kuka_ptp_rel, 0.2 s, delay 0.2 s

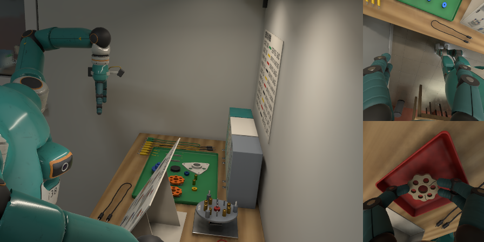R joints 90 97 -105 112 -85 56 -5, 372 -423 31, 1 4 -100, -82 -57 -3, 52, tips 0 -35 133, 12 32 132, -12 35 133. L joints 86 123 -50 132 -55 96 -53, 253 375 299, 0 0 -100, 0 -100 0, 126, tips 0 75 145, 12 -74 147, -12 -74 147. Torso joints 469. Base. Camera 317 -981 691, 16 94 -31, 99 -15 7

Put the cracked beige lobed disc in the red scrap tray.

R: PTP_REL {A1 -0.16, A2 -0.15, A3 -0.04, A4 -0.09, A5 -0.10, A6 -0.20, A7 0.06}
R: GRIP(36.1)
